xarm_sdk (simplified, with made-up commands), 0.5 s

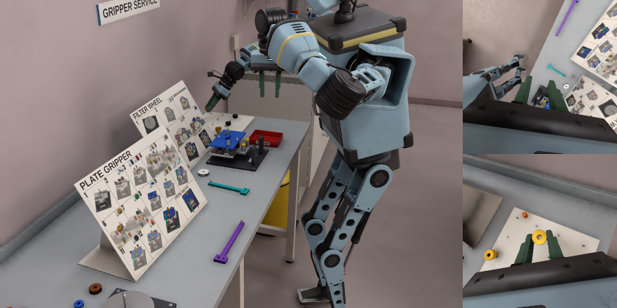R 483 -473 80, 60 9 -79, 15 -99 0, 26. L 350 270 392, 0 1 -100, 97 -24 -1, 32. Base. Camera 616 1539 828, -10 -89 -44, -99 12 -1
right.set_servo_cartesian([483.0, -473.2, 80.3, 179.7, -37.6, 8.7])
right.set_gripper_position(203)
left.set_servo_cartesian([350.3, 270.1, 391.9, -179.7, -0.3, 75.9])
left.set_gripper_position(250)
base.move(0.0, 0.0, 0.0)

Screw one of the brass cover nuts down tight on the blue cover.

right.set_servo_cartesian([483.5, -473.2, 43.2, 180.2, -37.9, 7.8])
right.set_gripper_position(0)
left.set_servo_cartesian([350.4, 270.1, 392.1, -179.7, -0.3, 75.9])
base.move(-0.1, 0.1, 0.0)
